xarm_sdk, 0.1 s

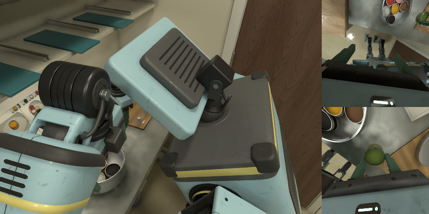R 465 -127 990, 0 -1 -100, 84 -53 0, 55. L 309 218 1206, 0 -21 -98, -2 -98 21, 110. Base. Camera 129 464 1582, 22 -75 -63, -95 -31 4
right.set_servo_cartesian([464.8, -126.8, 990.2, 179.9, 0.3, 57.7])
right.set_gripper_position(424)
left.set_servo_cartesian([308.5, 217.9, 1206.0, 167.9, -0.5, -1.0])
left.set_gripper_position(850)
base.move(0.0, 0.0, 0.0)

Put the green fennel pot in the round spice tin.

right.set_servo_cartesian([456.1, -72.3, 987.2, 180.1, -0.1, 56.7])
right.set_gripper_position(341)
left.set_servo_cartesian([308.3, 218.1, 1205.9, 167.9, -0.5, -1.0])
base.move(-0.1, -0.1, 0.0)
